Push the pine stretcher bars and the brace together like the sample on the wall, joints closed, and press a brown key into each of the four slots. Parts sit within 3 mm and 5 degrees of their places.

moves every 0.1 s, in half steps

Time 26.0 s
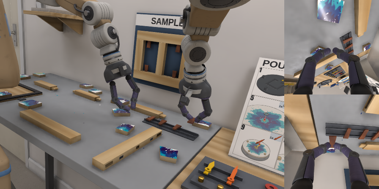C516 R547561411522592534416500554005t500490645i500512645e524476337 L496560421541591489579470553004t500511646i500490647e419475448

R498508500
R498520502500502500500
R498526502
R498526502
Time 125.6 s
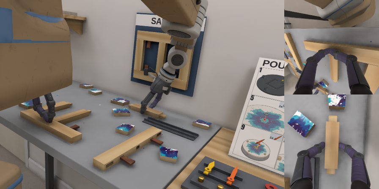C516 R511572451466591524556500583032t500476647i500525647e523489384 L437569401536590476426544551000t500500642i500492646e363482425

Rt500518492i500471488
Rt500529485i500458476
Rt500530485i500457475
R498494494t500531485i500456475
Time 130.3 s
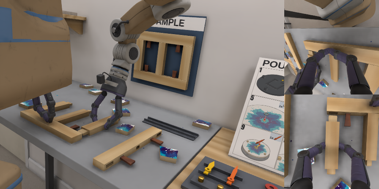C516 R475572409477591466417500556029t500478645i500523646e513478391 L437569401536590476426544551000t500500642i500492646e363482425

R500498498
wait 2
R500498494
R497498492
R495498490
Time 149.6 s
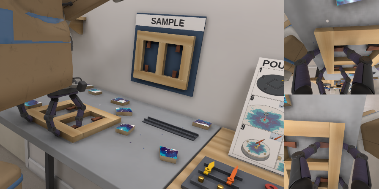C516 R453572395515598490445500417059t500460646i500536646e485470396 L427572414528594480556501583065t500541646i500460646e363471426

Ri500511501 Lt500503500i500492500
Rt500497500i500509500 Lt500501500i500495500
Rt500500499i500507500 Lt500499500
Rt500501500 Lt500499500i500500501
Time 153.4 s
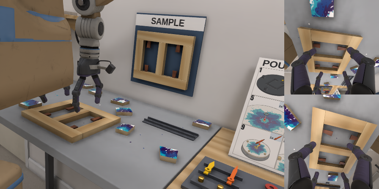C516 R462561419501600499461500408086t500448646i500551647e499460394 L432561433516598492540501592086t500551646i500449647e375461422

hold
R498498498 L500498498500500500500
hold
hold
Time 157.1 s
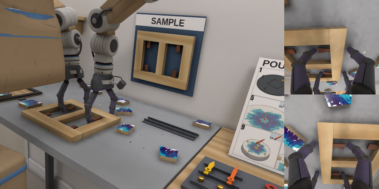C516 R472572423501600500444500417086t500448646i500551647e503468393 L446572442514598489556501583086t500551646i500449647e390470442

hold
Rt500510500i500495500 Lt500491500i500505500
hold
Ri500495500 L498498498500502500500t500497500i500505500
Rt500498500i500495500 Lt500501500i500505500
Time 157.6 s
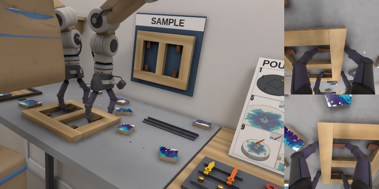C516 R472572423501600500444500417072t500458646i500546647e503468393 L445572442514598489557501582074t500545646i500454647e390470442

Rt500497500i500495500 Lt500501500i500505500
Rt500499500 Lt500499500
Rt500503500i500501500 Lt500497500i500499500
Rt500506499i500489499 L498496498t500498500i500505500
Rt500515498i500475496 Lt500490499i500518498
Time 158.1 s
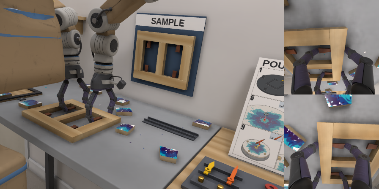C516 R472572423501600500444500417067t500458646i500542646e503468393 L445572442514598489557501582069t500543646i500458647e390470442

Rt500523496i500464491 Lt500480497i500533493
Rt500499500i500502500 Lt500499500i500499500
Ri500507501 Lt500501500
Ri500509501 Li500492500
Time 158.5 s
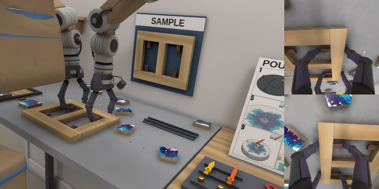C516 R472572423501600500444500417065t500458646i500540647e503468393 L445572442514598489557501582065t500542646i500461647e390470442

Ri500505500 Li500495500
Ri500501500 Li500499500
Rt500504500i500495500 Lt500497500i500505500
Rt500515498i500479497 Lt500486498i500522497
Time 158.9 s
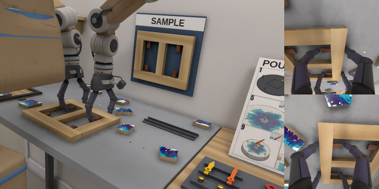C516 R472572423501600500444500417064t500460646i500540647e503468393 L445572442514598489557501582064t500541646i500461646e390470442

R498496498t500504500i500495500 L500496498t500474495i500537490
Rt500510499i500485498 Lt500469491i500542484
Rt500501500i500500501 Lt500499501i500498501
Rt500501500 L498496496i500497501
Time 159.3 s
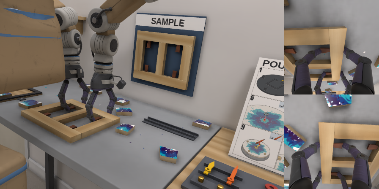C516 R472572423501600500444500417060t500462646i500538647e503468393 L445572442514598489557501582058t500538646i500464646e390470442

hold
Ri500499499 Li500499500
Ri500498499
Rt500502500
Ri500497499 Lt500498499i500501500
Lt500497499
Ri500497500 Li500502500
Rt500502500
Rt500503500i500496500
hold
Rt500495500i500503500 Lt500505500i500495500
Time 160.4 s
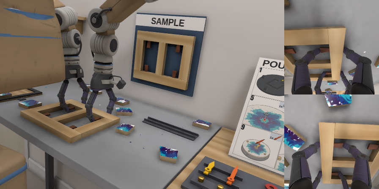C516 R472572423501600500444500417060t500462646i500538647e503468393 L445572442514598489557501582060t500538646i500462647e390469442

R500496498t500487500i500511500 Lt500513500i500487500
R500494498t500485500i500513500 L500492498t500514500i500487500
R500480498t500492500i500509500 L500480498t500508500i500492500
R498462498 L498462498t500502500i500498500
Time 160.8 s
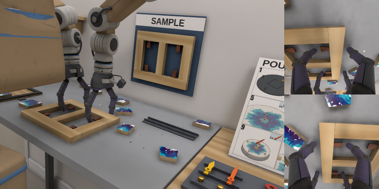C516 R472571423501600500444500417085t500448646i500550647e503467393 L446570442514598489557501582085t500551646i500450647e390468442

R498436498t500501500 L496434498t500499500
R498412498 L496412498
R500402498 L498402498
R500410496e503438486 L498412498
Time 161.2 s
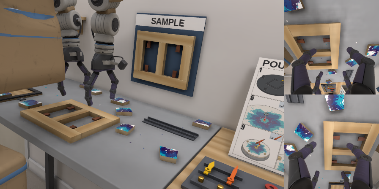C516 R472555423501600500444501417084t500449646i500550647e506456391 L445554442514598489557500582084t500550646i500450647e386457443

R500432498 L498432500
R500460498 L498460498
R498482498 L500482498
L500492498
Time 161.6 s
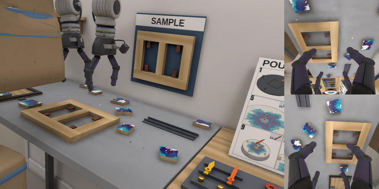C516 R472545423501600500444500417084t500449646i500550647e506449389 L445545442514598489557501582084t500550646i500450647e385451442

hold
hold
hold
hold
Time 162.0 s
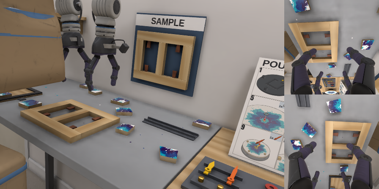C516 R472545423501600500444500417084t500449646i500550647e506449389 L445544442514598489557501582084t500550646i500450647e385451442

hold
hold
hold
hold
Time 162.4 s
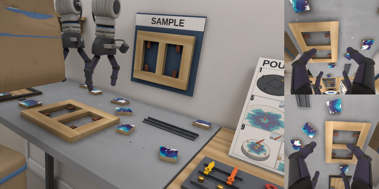C516 R472545423501600500444500417084t500449646i500550647e506449389 L445544442514598489557501582084t500550646i500450647e385451442

done
